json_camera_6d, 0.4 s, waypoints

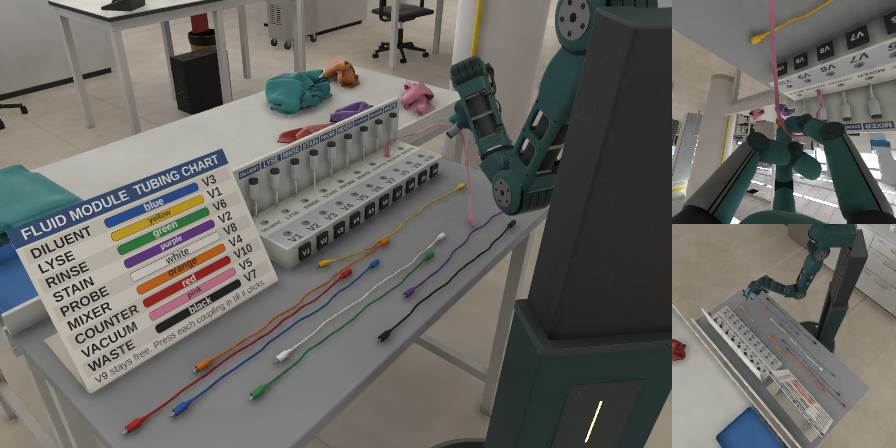R 298 -233 1359, -17 19 97, -93 -35 -9, 11, tips 0 29 106, 8 5 150, -3 2 147. Base. Camera 1625, 0 -84 -54
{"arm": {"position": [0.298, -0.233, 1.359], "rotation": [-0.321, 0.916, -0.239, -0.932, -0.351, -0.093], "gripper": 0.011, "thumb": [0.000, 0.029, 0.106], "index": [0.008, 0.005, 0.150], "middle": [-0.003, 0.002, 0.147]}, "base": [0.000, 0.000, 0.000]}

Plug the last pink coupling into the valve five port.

{"arm": {"position": [0.332, -0.248, 1.379], "rotation": [-0.275, 0.926, -0.258, -0.956, -0.293, -0.030], "gripper": 0.000, "thumb": [0.000, 0.029, 0.105], "index": [-0.002, -0.001, 0.144], "middle": [0.002, -0.001, 0.144]}, "base": [0.000, 0.000, 0.000]}
